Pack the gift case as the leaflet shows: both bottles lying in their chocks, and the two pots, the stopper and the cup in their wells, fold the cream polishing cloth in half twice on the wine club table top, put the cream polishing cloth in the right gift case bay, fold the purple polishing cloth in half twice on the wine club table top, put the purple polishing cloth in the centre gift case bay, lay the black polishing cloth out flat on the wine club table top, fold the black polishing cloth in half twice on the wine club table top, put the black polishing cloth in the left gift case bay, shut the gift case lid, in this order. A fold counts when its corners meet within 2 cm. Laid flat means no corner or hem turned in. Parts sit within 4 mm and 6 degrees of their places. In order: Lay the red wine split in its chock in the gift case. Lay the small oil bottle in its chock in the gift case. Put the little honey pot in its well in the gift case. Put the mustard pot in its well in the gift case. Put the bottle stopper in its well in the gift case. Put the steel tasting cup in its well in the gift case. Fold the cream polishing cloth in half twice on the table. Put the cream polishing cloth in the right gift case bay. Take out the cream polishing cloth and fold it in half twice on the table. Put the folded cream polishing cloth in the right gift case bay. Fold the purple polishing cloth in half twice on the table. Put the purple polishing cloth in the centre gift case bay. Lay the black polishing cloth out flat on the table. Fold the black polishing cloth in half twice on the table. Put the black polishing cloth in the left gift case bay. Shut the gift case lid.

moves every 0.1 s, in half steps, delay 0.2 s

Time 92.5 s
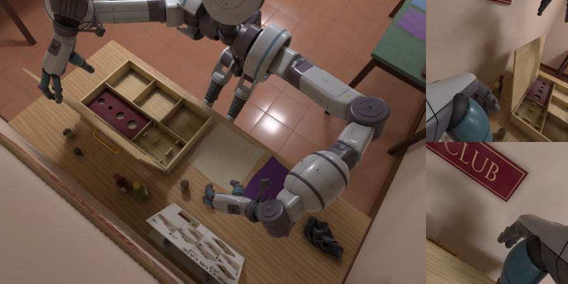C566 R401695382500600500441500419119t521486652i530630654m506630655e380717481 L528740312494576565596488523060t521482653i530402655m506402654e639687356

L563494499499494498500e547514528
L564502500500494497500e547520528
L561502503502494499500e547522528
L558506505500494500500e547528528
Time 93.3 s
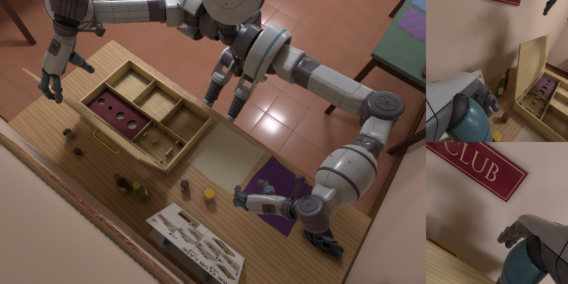C566 R401695382500600500441500419119t521486652i530630654m506630655e380717481 L553740312488577563594487533060t521482653i530402655m506402654e659696368

L539524513503498500500e532548516
L532522514503498500500e529550516
L523522515504500502500e525548514
L519532519e519556509
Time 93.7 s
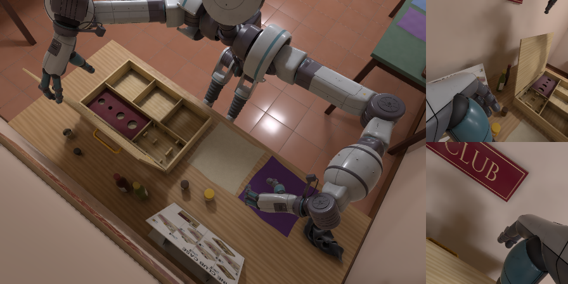C566 R401695382500600500441500419119t521486652i530630654m506630655e380717481 L562744314486575564593487535060t521482653i530402655m506402654e667706372

L512524516504502502500e516554508
L506530518504502502500e511554505
L499526518504504502500e506556501
L493524517e502552499
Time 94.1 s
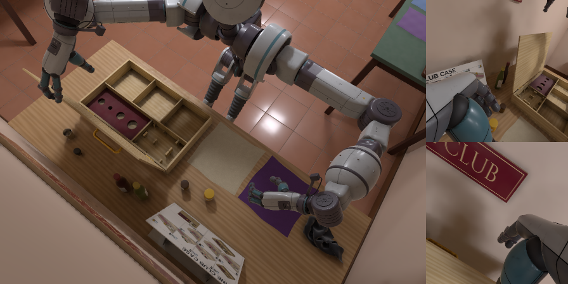C566 R401695382500600500441500419119t521486652i530630654m506630655e380717481 L566749318485574566593487535060t521482653i530402655m506402654e671718374

L487528519503506500500
L481520519501506502500e494550492
L480528520502508503500e491536491
L476518518501506502500e491532491
